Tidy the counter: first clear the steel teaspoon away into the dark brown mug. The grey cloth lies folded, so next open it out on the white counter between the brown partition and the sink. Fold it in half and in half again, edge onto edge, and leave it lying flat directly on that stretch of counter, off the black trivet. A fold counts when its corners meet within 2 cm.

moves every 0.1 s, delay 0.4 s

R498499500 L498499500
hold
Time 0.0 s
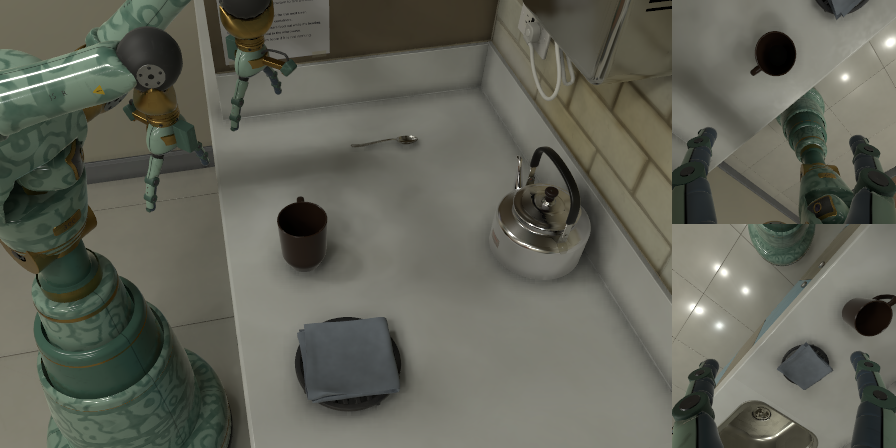C547 R452636399500600500554500584083t500451596i500549597e391609389 L472636438500600500446500416083t500550596i500451597e444609492

R498500500
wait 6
L500501502500497500500t500499500i500501500
L506508510500485500500t500491499i500511497e507508507
L513516518500471500500t500488496i500512496e510513514
L517521523500463500500t500488494i500512493e511516517
L517522523500462499500t500491492i500512490e510515517
L517521523500462499500t500487491i500511491e510517517
L517520523500462500500t500489493i500510494e508517515
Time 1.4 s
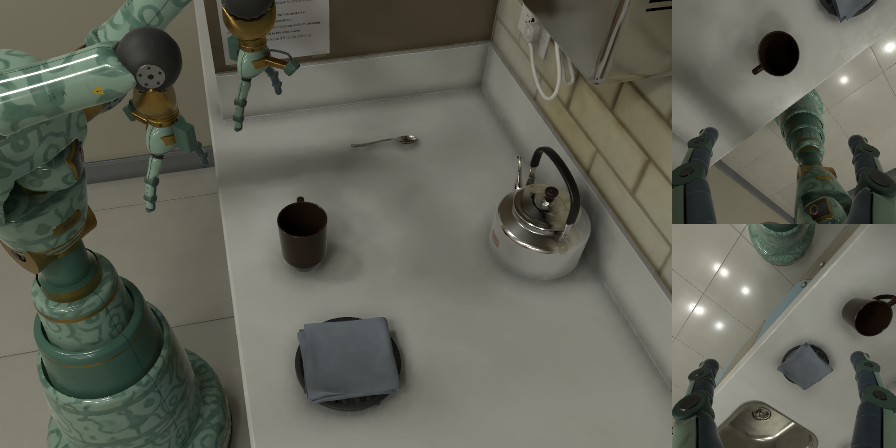C547 R451636399500600500554500584083t500450596i500549597e391609389 L473638440500600500454500411083t500547597i500454597e445610494

L517521523500462500500t500492496i500510497e508518514
L517521523500462500500t500492498i500510499e506516513
L516521523500463500500t500488498i500503499e506516513
L516520523500463500500t500483495i500511495e506517512
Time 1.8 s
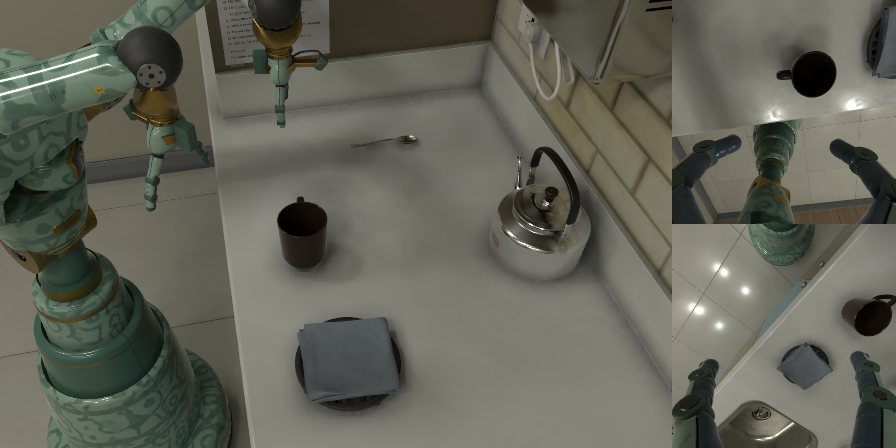C547 R452636399500600500554500584083t500450596i500549597e391609389 L481647450500600500507500400050t500532589i500471588e448617503

L516521523500462500500t500499500i500504500e505516511
L515521524500462500500t500504501e504518511
L514521524501462500500t500505502e503517510
L514522525501462500500t500499499i500507497e503518510
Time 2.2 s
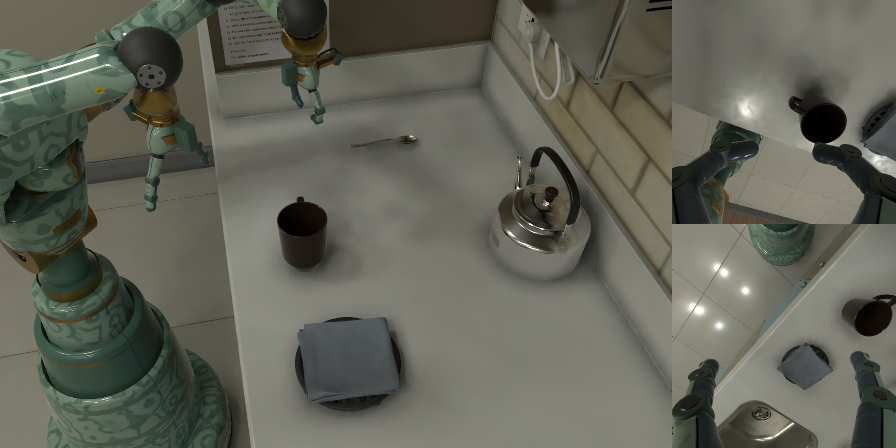C547 R452636399500600500554500584083t500450596i500549597e391609389 L490658461500600500564500423026t500517584i500481584e451626511

L514522525500463499500t500489494i500517489e502517510
L513523526500463499500t500499501i500499501e502516509
L512523526500462500500e502517508
L512522526500462500500
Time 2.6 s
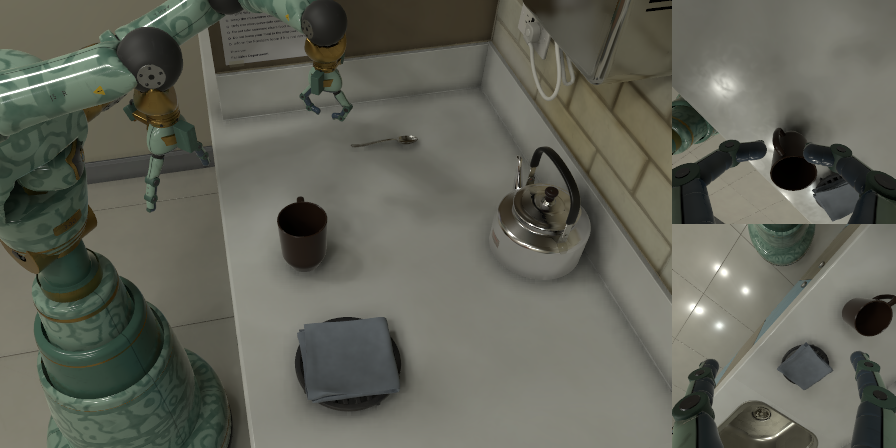C547 R452636399500600500554500584083t500450596i500549597e391609389 L496666470500600500593500463021t500517584i500485584e452632515

L511523526500462500500
L510523527500462500500
L510524527500463500500i500499500e500514505
L510524527500463500500
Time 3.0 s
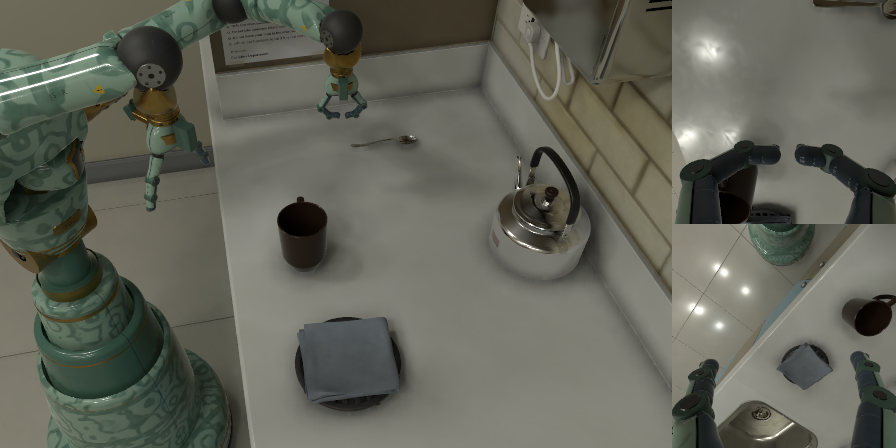C547 R452636399500600500554500584083t500450596i500549597e391609389 L502676481500600500598500517012t500513583i500490583e452639520

L510524528500462499500
L510523528500462499500
L510523527500463500500
L510524527500463500500
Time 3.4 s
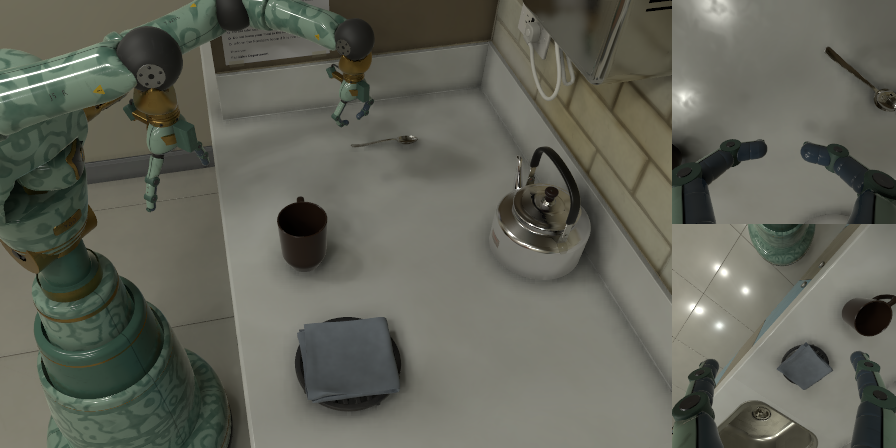C547 R452636399500600500554500584083t500450596i500549597e391609389 L508687493500600500574501567019t500515585i500485585e452645523

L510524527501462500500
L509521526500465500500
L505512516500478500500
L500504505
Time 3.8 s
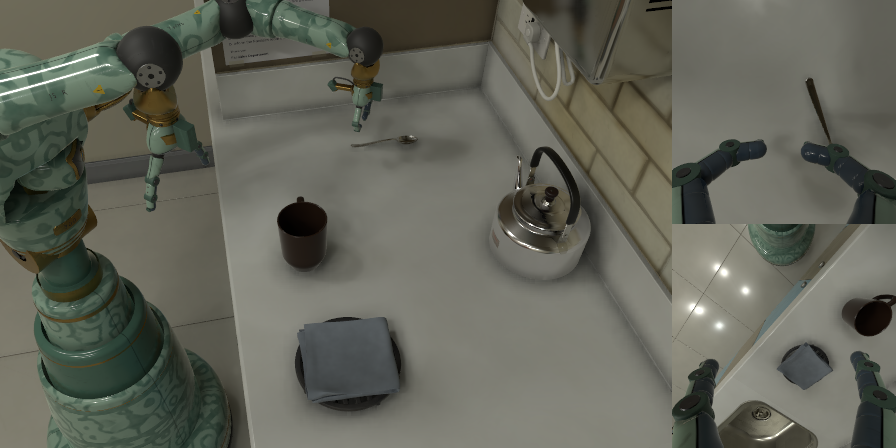C547 R452636399500600500554500584083t500450596i500549597e391609389 L513699506500600499521501598020t500515585i500485585e452650524

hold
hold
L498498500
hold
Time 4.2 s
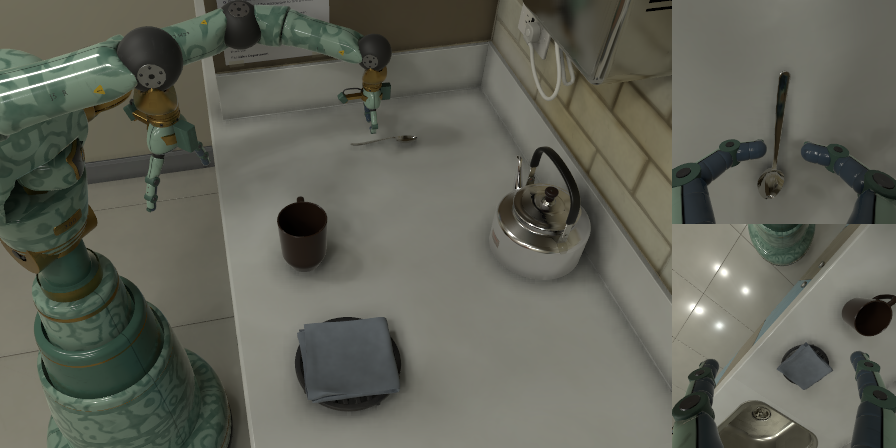C547 R452636399500600500554500584083t500450596i500549597e391609389 L517706515500600500480500598020t500515585i500485585e454653522

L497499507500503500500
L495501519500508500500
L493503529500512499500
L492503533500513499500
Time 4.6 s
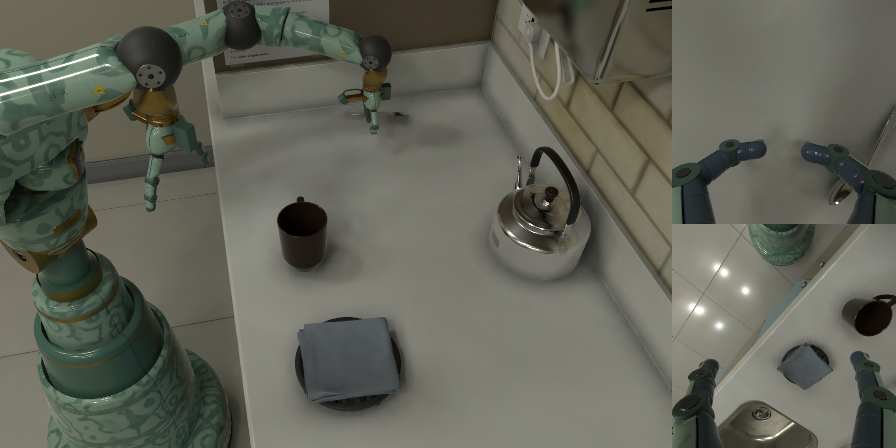C547 R452636399500600500554500584083t500450596i500549597e391609389 L517706515500600500480500598020t500515585i500485585e454653522

L492503533500513500500
L492503533500513500500
L493502528500510500500
L493500517
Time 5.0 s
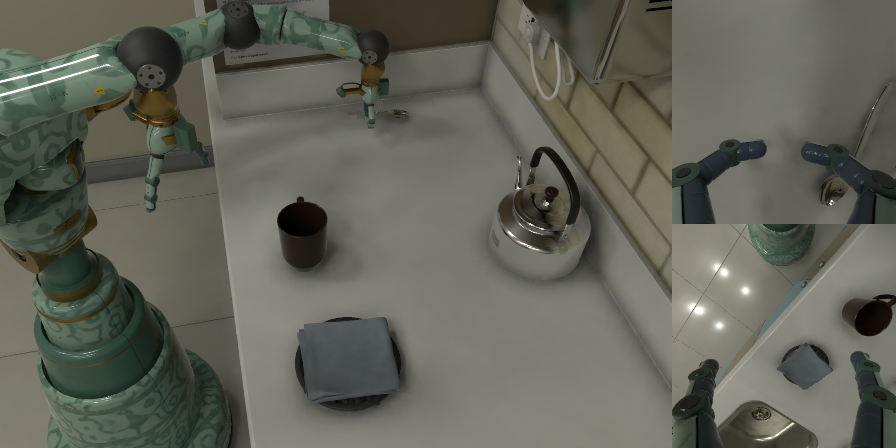C547 R452636399500600500554500584083t500450596i500549597e391609389 L516707522500600500490500600020t500515585i500485585e452654524

L494499508
L494499505
hold
L496499502500500500500
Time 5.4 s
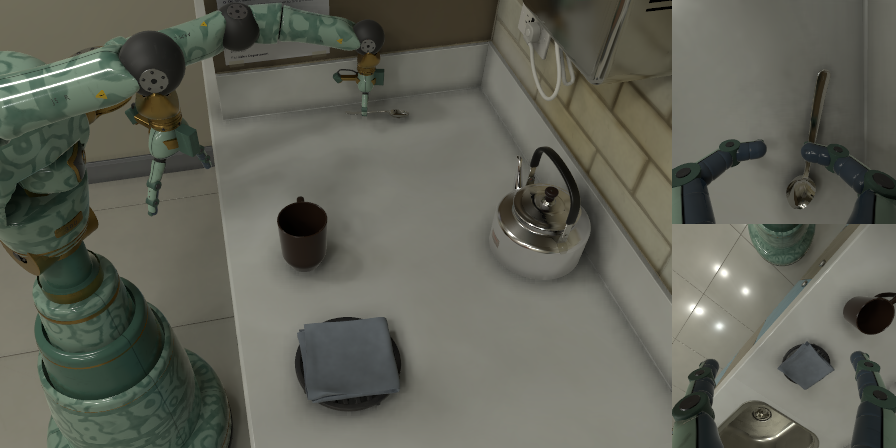C547 R452637398500600500554500584083t500450596i500549597e390608389 L514709535500600500509500600020t500515585i500485585e451656527

hold
hold
hold
hold
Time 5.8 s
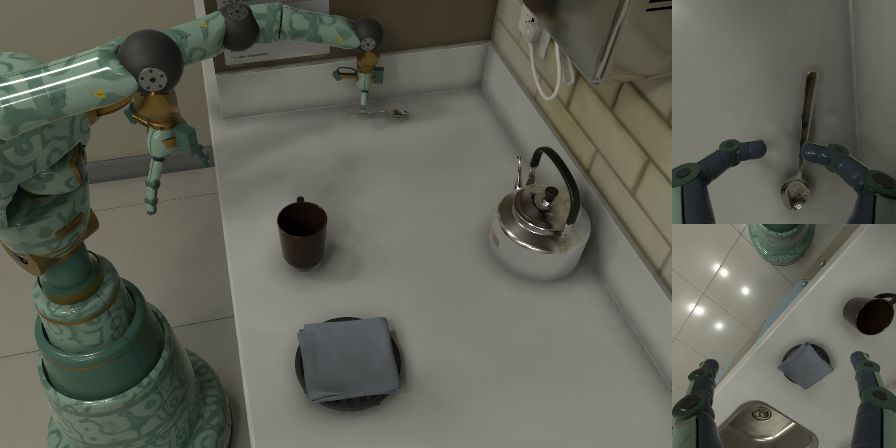C547 R452636398500600500554500584083t500450596i500549597e389608389 L514709535500600500510500600020t500515585i500485585e450656528

L497499500
L497499497
L498500494500500500500
L498500494
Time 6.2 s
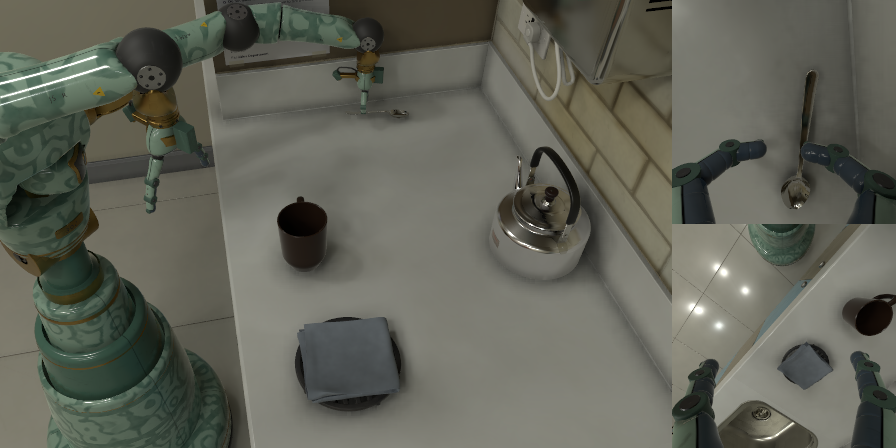C547 R452636399500600500553500584083t500450596i500549597e389608389 L514709535500600500510500599020t500515585i500485585e450656527

L498500496
L499500501501503501500t500507500i500493500
L502500498505513503500t500511501i500490500
L506498490509524505500
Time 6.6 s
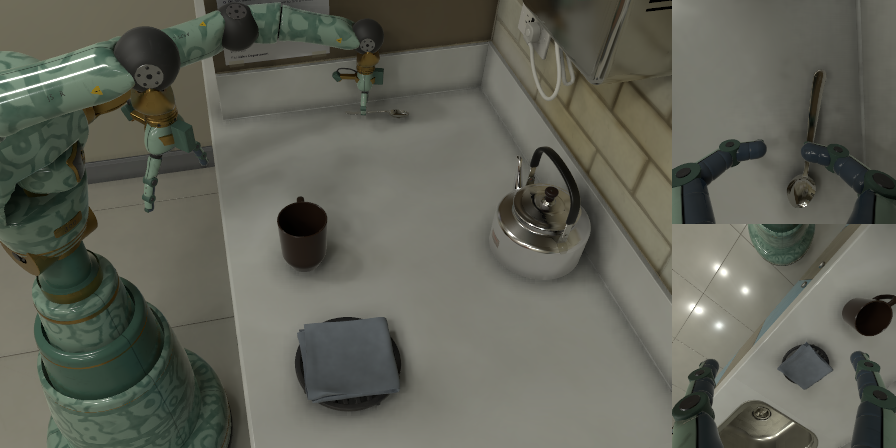C547 R451636399500600500554500584083t500450596i500549597e389608389 L514709533500600500510500600020t500515585i500485585e451656527

L507497484512529506500t500505500
L505496486512530506500
L503496492512530506500
L503496498512529507500t500500499
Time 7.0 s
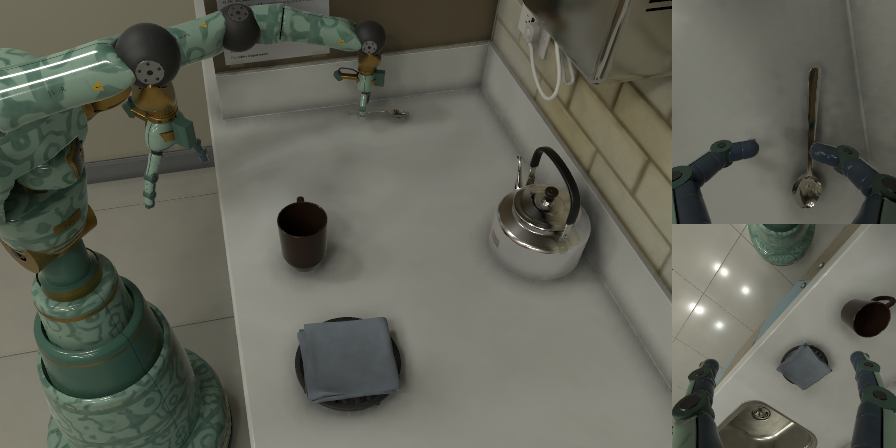C547 R452636400500600500554500584083t500450596i500549597e391609389 L516709532497600507528494596036t500524585i500477585e454656522

R498499502 L502497504511529507500
L502497507511529508500
L502497508511529508500
L502498510511529508500e499505500
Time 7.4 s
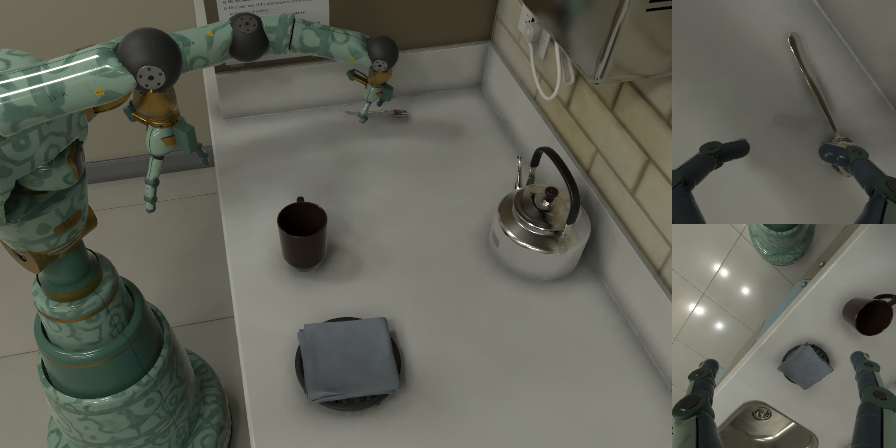C547 R452636399500600500554500584083t500450596i500549597e391609389 L519708528494596527567484572040t500526585i500475585e458655514

Re502502501 L501499513511529508500
R497499500 L500500516511529509500
L499502519511529511500e497504505
L498504520510525511500e497510506
